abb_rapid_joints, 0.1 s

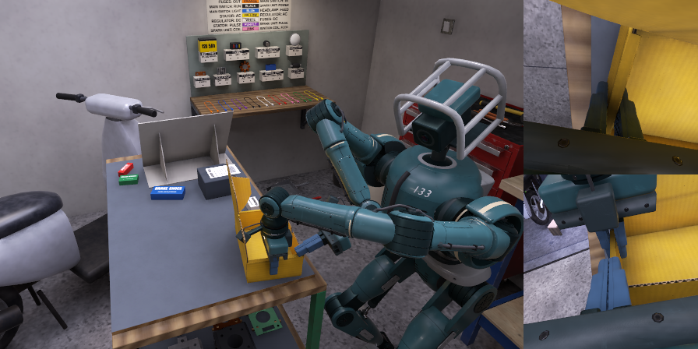R joints 130 -4 -118 118 -123 85 -47, 458 27 949, 91 -7 -40, -7 -100 -1, 0. L joints 111 7 -110 67 -64 83 -135, 530 16 902, 0 0 -100, -16 -99 0, 9. Torso joints 256. Base. Camera 822 690 1596, -31 -82 -49, -94 35 1
T_ROB_R: MoveAbsJ [129.7,-3.5,-118.2,118.2,-123.4,84.8,-47.2], vmax, fine, tool0;
T_ROB_R: g_MoveTo 0.0;
T_ROB_L: MoveAbsJ [111.2,7.0,-110.4,66.7,-63.6,83.0,-135.1], vmax, fine, tool0;
T_ROB_L: g_MoveTo 9.1;
Set_torso [255.5];
Set_base [0.0,0.0,0.0];

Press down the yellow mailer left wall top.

T_ROB_R: MoveAbsJ [128.8,-3.7,-118.8,118.1,-123.3,83.9,-47.0], vmax, fine, tool0;
T_ROB_R: g_MoveTo 4.9;
T_ROB_L: MoveAbsJ [111.2,7.0,-110.4,66.5,-63.4,83.1,-135.2], vmax, fine, tool0;
T_ROB_L: g_MoveTo 8.7;
Set_torso [254.7];
